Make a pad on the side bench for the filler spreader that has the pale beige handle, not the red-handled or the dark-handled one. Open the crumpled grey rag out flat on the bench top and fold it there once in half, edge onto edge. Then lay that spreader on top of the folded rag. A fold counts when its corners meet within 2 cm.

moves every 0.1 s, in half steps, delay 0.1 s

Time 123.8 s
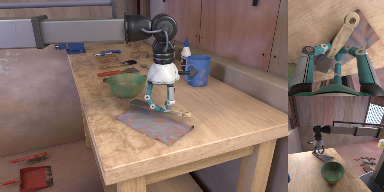C523 R512583417500600500438500421020t500477646i509513642m492513642e487521415

R477500463500530500500
R484500475500520500500
R490500487500510500500
R497500495
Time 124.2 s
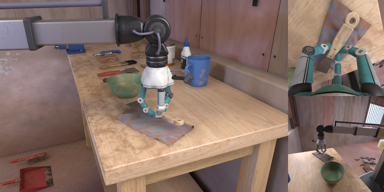C523 R509583411500600500426500432020t500477646i509513642m492513642e483521410

hold
hold
R501504502
R501516502e500518500
R500530500e500530500
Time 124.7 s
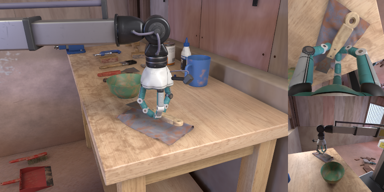C523 R509583411500600500426500432020t500477646i509513642m492513642e483522410

R500536500e499536498
R500526500e499528498
hold
hold
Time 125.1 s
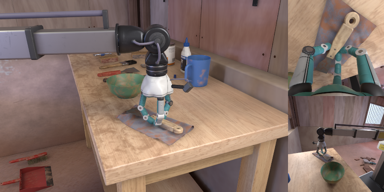C523 R509589411500600500426500432020t500477646i509513642m492513642e483528410

hold
hold
Rt500523489i491488493m511487491
Rt500518492i495490495m507490494
Rt500504497i506497501m494497500
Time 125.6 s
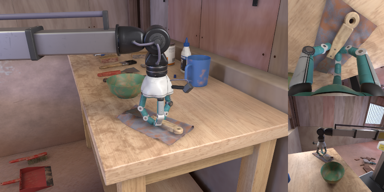C523 R509589411500600500426500432020t500477646i509514642m492514642e483528410

Rt500491500i517503505m482503505
Rt500489500i520505505m479505505
Rt500490500i519506504m480506504
Rt500495500i509502501m491502501
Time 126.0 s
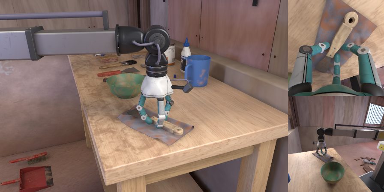C523 R509589411500600500426500432045t500468646i525517646m475517646e483528410

Rt500499500i502500500m497499500
Ri499499500m501499500
Rt500501500
Ri499499500
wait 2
R500498500
R500488500e500488500
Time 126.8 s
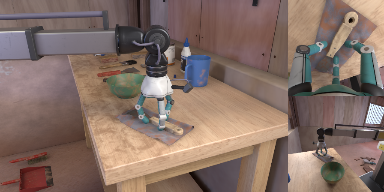C523 R509589411500600500426500432052t500466646i530517647m470517647e483527410

R500472500e500472500
R498456501e499460498
R500446500e499454498
R500440500e500454500
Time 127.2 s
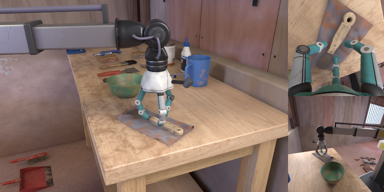C523 R509583411500600500426500432052t500466646i530517647m470517647e483520410

R500442500e500454500
R500440500e499456498
R500442500e500456500
R500442500e499456498
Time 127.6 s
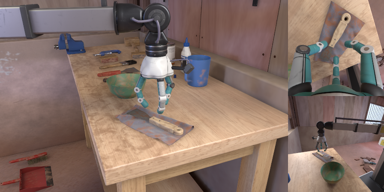C523 R509573411500600500426500432052t500466646i530517647m470517647e483510410

R500448500e499456498
R500462500e500464500
hold
hold
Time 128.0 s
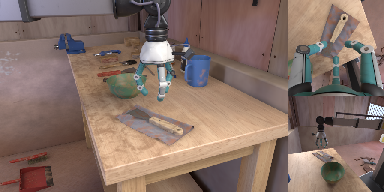C523 R509564411500600500426500432052t500466646i530517647m470517647e483502410

hold
hold
R471500493t500499500i501501500m499500500
R441500485t500496500i504502500m496502500
